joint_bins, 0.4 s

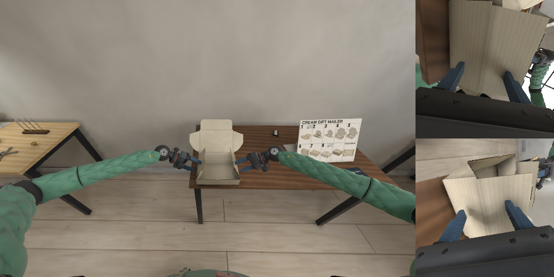R joints 38 59 -63 108 -66 47 19, 650 -192 106, 0 84 -55, 0 55 84, 75. L joints 48 51 -75 109 -74 39 31, 652 71 106, 0 -83 -55, 0 -55 83, 75. Torso joints 811. Base. Head 0 41. Camera 146 -1 778, 75 0 -67, 0 -100 0

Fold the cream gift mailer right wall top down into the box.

132 127 124 130 118 127 137 174 131 126 125 129 120 129 137 173 128 128 128 128 128 128
